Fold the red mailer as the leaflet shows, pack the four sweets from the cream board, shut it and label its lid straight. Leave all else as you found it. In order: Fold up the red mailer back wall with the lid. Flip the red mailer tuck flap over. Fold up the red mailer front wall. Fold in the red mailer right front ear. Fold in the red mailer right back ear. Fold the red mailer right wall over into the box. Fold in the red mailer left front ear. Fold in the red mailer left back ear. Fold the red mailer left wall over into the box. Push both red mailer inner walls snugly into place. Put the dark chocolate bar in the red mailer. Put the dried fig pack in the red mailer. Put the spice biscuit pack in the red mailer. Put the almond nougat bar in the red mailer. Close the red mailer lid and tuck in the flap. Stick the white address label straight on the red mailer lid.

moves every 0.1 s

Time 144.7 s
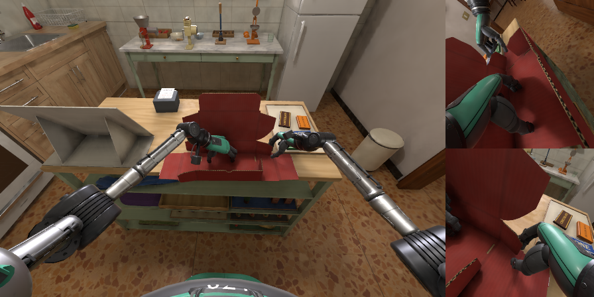C547 R552634370462593500490496599025t515527625i523567626m507567625r490540567l479539559e592586265 L498639364499598518401501488080t515500625i524406625m507406625r490459566l478461560e432585285 E502545

hold
R497500499504497495500t500506500m500495500
R493499496509493491500i500499500
R491498495512492489500t500506500m500495500
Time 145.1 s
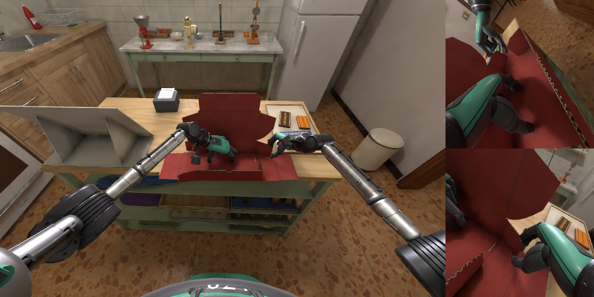C547 R550634369470595506484488598018t515532625i523566625m507562625r490540567l479539559e594586263 L498639364499598518401501488080t515501625i524406625m507406625r490459566l478461560e432585285 E502545

R491497495512492489500t500506500i501500500m500495500
R489497495511492489500t500505500m500495500
R486498494508493489500t500505500m500495500
R481497494502496490500t499501499m500495500
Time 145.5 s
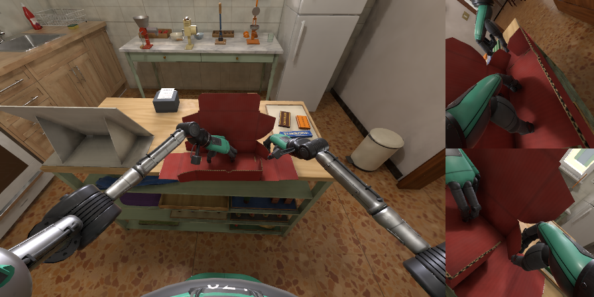C547 R547632366484597517472479594014t516533626i523567625m507557625r490540567l479539559e595588258 L498639364499598518401501488080t515501625i524406625m507406625r490459566l478461560e432585285 E502545

R477497495498500491500m500495500
R477498497496503492500t500502499
R477499499496506494500t502517494i499493498m499494496r500500498l500500499 Lt500500499
R478499502498510497500t504532486i498485495m499489492r500500497l500500497
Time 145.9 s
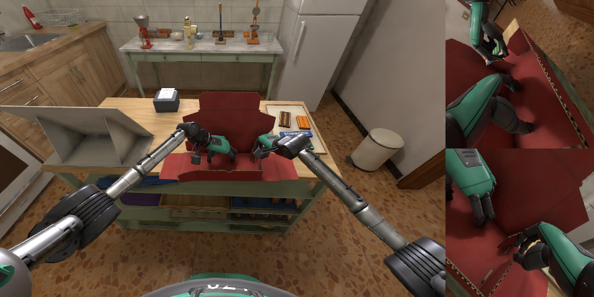C547 R538631364496599514475486596000t516544622i523561624m506551624r490540565l479539559e589590261 L498639364499598518401501488080t515501624i524405625m507406625r490459566l478461560e432585285 E502545

R478500505499513499500t505537479i498481493m498485490r500500497
R479502508502511500500t503528483i498487495r500500497l501500497 Li501495500
R481503512505509501500r500500497l501501498
R484505514506507501500i497485494m499494497r500500497l501501498
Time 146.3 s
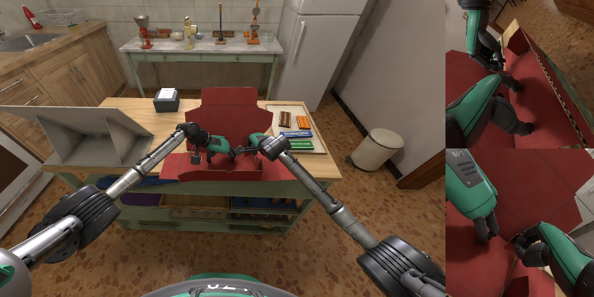C547 R530631366498598518489482598000t517554619i523560624m505542618r490540562l479540556e580594262 L498639364500598518401502488080t515500624i524405625m507406625r490459566l478461560e432585285 E502545

R487505513506505500500t503523485m499494497r500500497l500500498 Lt500501501
R492503509504503500500r500500497l500500498 Li501496499
Ri498484494l500500498
Rr500501498l500501498
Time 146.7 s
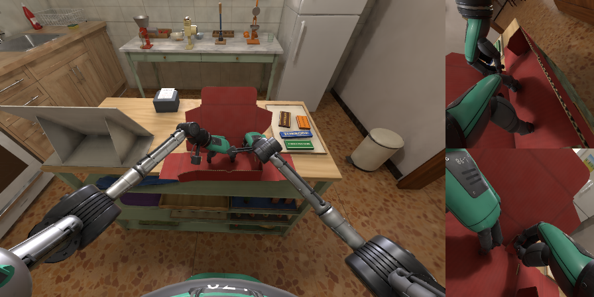C547 R526631369498597524494476597000t517555618i524559624m505542619r490540558l479540553e575596263 L498639364499598518401501488080t515501625i524405625m507406625r490459566l478461560e432585285 E502545

Rm499494496
R500502502500500500500t503523485m499493496r500501499l500501499 Li501496500
Rr500501499l500501499
hold
Rr499501499
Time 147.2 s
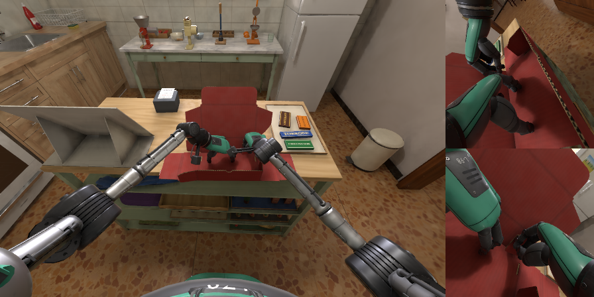C547 R526631369498597524494476597000t517556618i525559624m505541619r490542557l478542551e575596263 L498639364500598518401502488080t515501625i524405626m507406625r490459566l478461560e432585285 E502545

Rr499501499 Li501497499
Ri496484493r499501499
Rr500501499
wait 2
R501502502
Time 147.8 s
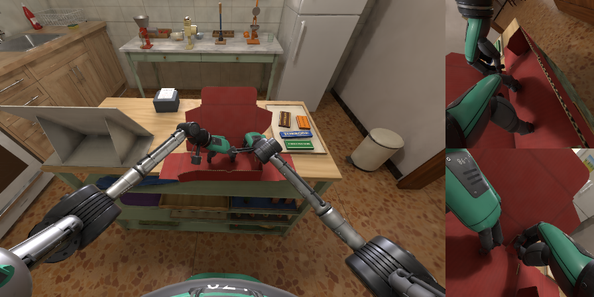C547 R526632369498597524494476597000t517556618i523559624m505541619r490543556l478542551e575596263 L498639364499598518401501488080t515501625i524405625m507406625r490459566l478461560e432585285 E502545

R505501499497498500500
R509500495495497500500 Lt501500500i501497500
R512499494494496499500
R513500494494495499500
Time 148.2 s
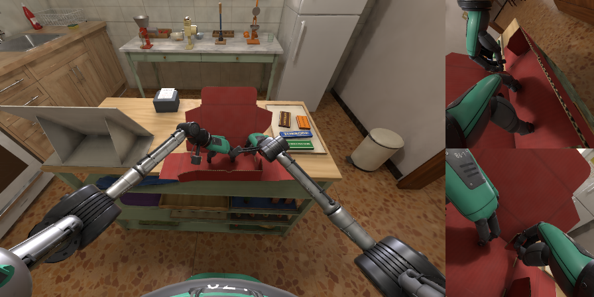C547 R530631366498598518489482598000t517556618i523559624m505541619r490543556l478542551e579595262 L498639364499598518401501488080t515501624i524405625m507406625r490459566l478461560e432585285 E502545

R516500495495492499500
R518500497496490500500
R513501499498493500500 Li501498501
R505501501499497500500
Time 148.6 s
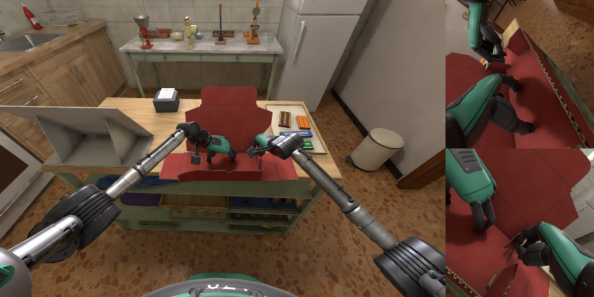C547 R536631364497599514479486597000t517556618i523559624m505541619r490543556l478542551e586592261 L498639364500598518401502488080t515501624i524406626m507406625r490459566l478461560e432585285 E502545

hold
hold
R515500503499496505500 Li501498499
R531497504498494510500e529486494
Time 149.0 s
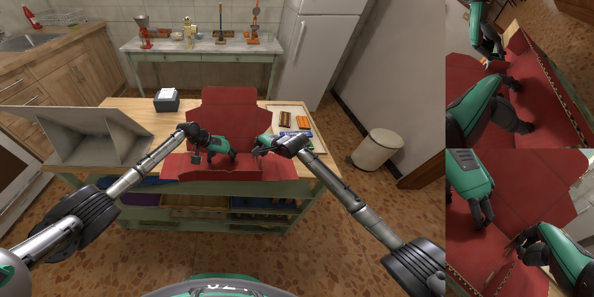C547 R540630364492599513475486596000t517556618i523559624m505541619r490543556l478542551e589591261 L498639364500598518401502488080t515501624i524405626m507406625r490459566l478461560e432585285 E502545

R542492506498498517500
R543489509497503523500 Li501498499
R540485516496505524500t498488506i500499501m501509506r500498510l501497509 Lt500499500
R534482525496504522500
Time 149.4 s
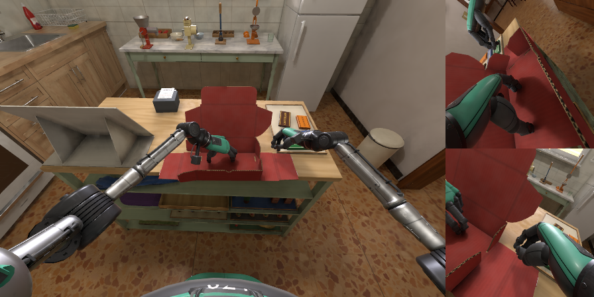C547 R555624368463592510484483597000t517553621i524561625m505543621r490541561l479539556e599585258 L498639364499598518401501488081t515501624i524405625m507406625r490459566l478461560e432585285 E502545

R522480535497501517500t498489505i500497501
R511480542498499512500i500494500 Lt501499500i501499500
R505480545498498509500i500494500
R502481544498498508500i500492499
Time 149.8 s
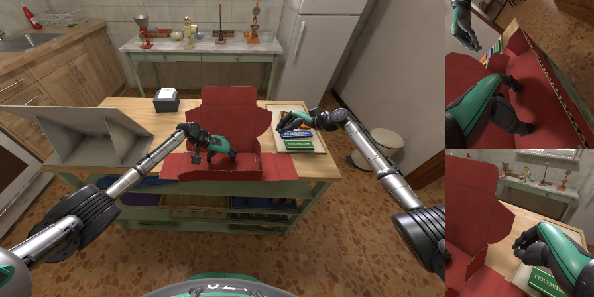C547 R560615382448585507485483597000t517548623i524558626m506546622r490541566l479539560e593579273 L498639364499598518401502488081t515501624i524405625m507406625r490459566l478461560e432585285 E502545

R495484538499498507500t499504498i498493497m500501501l500500499 Lt501498500i501499501
R486489529499498505500t501520490i496486494m499494497r500500498l500500498 L497516499
R477497516t503532480i495480490m499488492r500500497l501500497
R472502506t504533479i495478490m499488492r500500497 Li501500500
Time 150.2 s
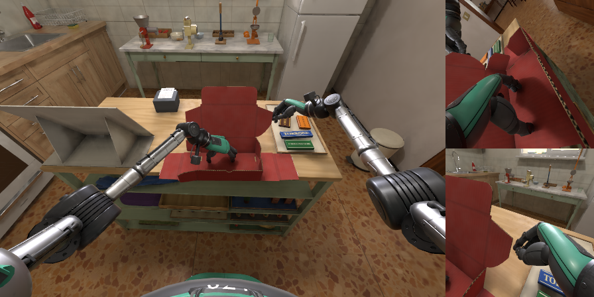C547 R553610394441581504483483597000t515553621i521557626m505540619r490541563l479539557e583571286 L498639364500598518401502488080t515501624i524404625m507406625r490459566l478461560e432585284 E502545

R475505497500501500500t505529481i496478489r500500497l501501497 Lt500499501
R480505491i498477489r500500497
R489504485r500500497l500500498 Li501501500
R496502482i495484492r500500497l500500498
